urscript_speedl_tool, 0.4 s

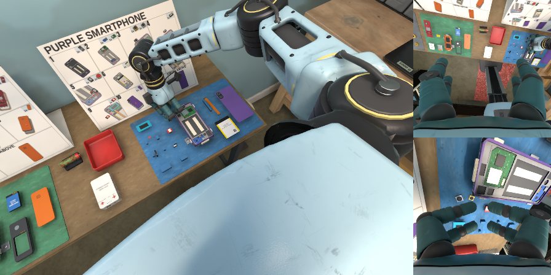R -132 584 371, 14 97 -21, 71 -24 -66, 14, tips 19 -15 108, 19 15 108, -19 16 108, -19 -15 108. L -427 144 169, 0 100 0, 76 0 65, 112, tips 19 66 131, 19 -66 131, -19 -66 131, -19 66 131. Base. Head -40 64. Camera 1461, 0 90 44, 100 0 0

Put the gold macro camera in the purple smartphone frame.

speedl(in_tool([-0.020, -0.046, 0.063, 0.41, 0.23, 0.73]), a=5) # right
rq_move(233) # right
set_thumb([0.000, 0.004, 0.000]) # right
set_index([0.000, -0.003, 0.002]) # right
set_middle([0.000, -0.003, 0.001]) # right
set_ring([0.000, 0.002, 0.002]) # right
speedl(in_tool([0.000, 0.000, 0.000, 0.00, 0.00, 0.00]), a=5) # left
rq_move(0) # left
set_thumb([0.000, 0.000, 0.000]) # left
set_index([0.000, 0.000, 0.000]) # left
set_middle([0.000, 0.000, 0.000]) # left
set_ring([0.000, 0.000, 0.000]) # left
set_base([0.000, 0.000, 0.000])
set_head([0.00, 0.00])
